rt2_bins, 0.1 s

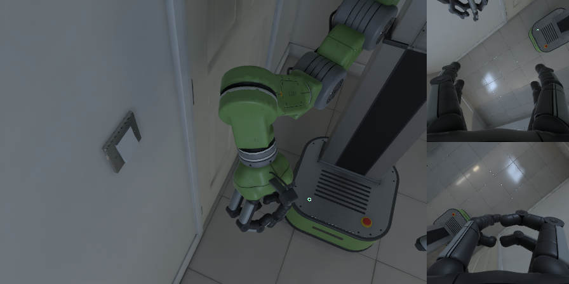R 647 -261 1111, 27 35 -90, 79 -61 -1, 0, tips 0 0 147, 18 11 109, -18 11 108, -18 -11 108. L 630 -38 1306, 4 -27 -96, -82 55 -19, 126, tips 18 74 147, 18 -74 147, -18 -74 147, -18 74 147. Camera 883 -266 1716, -48 -22 -85, -41 91 0

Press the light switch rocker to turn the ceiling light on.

0 128 120 133 115 132 135 255 128 128 128 128 128 128 128 128 128 128 128 128 128 128 128 128 128 128 0 128 128 128 128 128 128 128 128 128 128 128 128
